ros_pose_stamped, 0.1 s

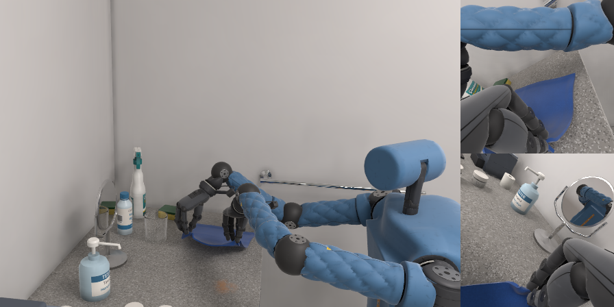R 731 -205 71, 10 6 -99, 83 54 12, 0, tips 15 38 124, 24 52 125, 6 54 125, -13 48 121. L 565 -180 72, 2 -4 -100, -42 91 -5, 0, tips 15 -37 124, 24 -50 125, 6 -52 126, -13 -48 121. Camera 484 1166 737, 8 -96 -28, -99 -10 5
right_pose: {position: {x: 0.7310, y: -0.2049, z: 0.0709}, orientation: {x: 0.475, y: 0.878, z: 0.052, w: 0.030}}
right_gripper: {position: 0.0000}
right_thumb: {thumb_x: 0.0151, thumb_y: 0.0384, thumb_z: 0.1240}
right_index: {index_x: 0.0239, index_y: 0.0522, index_z: 0.1252}
right_middle: {middle_x: 0.0056, middle_y: 0.0539, middle_z: 0.1252}
right_ring: {ring_x: -0.0126, ring_y: 0.0477, ring_z: 0.1210}
left_pose: {position: {x: 0.5646, y: -0.1803, z: 0.0719}, orientation: {x: -0.213, y: 0.977, z: -0.024, w: 0.005}}
left_gripper: {position: 0.0000}
left_thumb: {thumb_x: 0.0153, thumb_y: -0.0370, thumb_z: 0.1245}
left_index: {index_x: 0.0237, index_y: -0.0499, index_z: 0.1247}
left_middle: {middle_x: 0.0056, middle_y: -0.0518, middle_z: 0.1257}
left_ring: {ring_x: -0.0126, ring_y: -0.0478, ring_z: 0.1205}

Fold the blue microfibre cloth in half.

right_pose: {position: {x: 0.7387, y: -0.1593, z: 0.0806}, orientation: {x: 0.483, y: 0.872, z: 0.070, w: 0.036}}
right_thumb: {thumb_x: 0.0198, thumb_y: 0.0667, thumb_z: 0.1115}
right_index: {index_x: 0.0229, index_y: 0.0351, index_z: 0.1173}
right_middle: {middle_x: 0.0056, middle_y: 0.0447, middle_z: 0.1204}
right_ring: {ring_x: -0.0121, ring_y: 0.0472, ring_z: 0.1213}
left_pose: {position: {x: 0.5731, y: -0.1348, z: 0.0824}, orientation: {x: -0.223, y: 0.974, z: -0.030, w: 0.007}}
left_thumb: {thumb_x: 0.0200, thumb_y: -0.0679, thumb_z: 0.1108}
left_index: {index_x: 0.0228, index_y: -0.0333, index_z: 0.1172}
left_middle: {middle_x: 0.0056, middle_y: -0.0415, middle_z: 0.1205}
left_ring: {ring_x: -0.0126, ring_y: -0.0481, ring_z: 0.1209}
